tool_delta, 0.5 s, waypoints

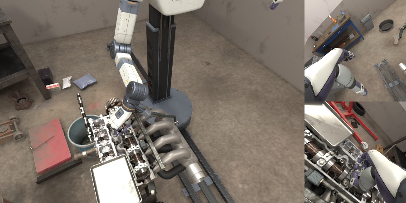R -142 733 478, 1 100 -1, -83 0 -56, 0, tips 16 35 106, 20 55 108, 7 45 63, -10 42 56, -22 42 51. L 364 215 508, 0 100 0, -44 0 90, 96, tips 15 12 123, 21 -106 124, 4 -106 125, -13 -107 122, -28 -104 102. Base. Camera 1474, -1 74 68, 100 1 0

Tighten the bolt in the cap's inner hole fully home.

R502496501499499612500t503507497i500494496m500500499r500501499l501500500 L501499501 B500500500
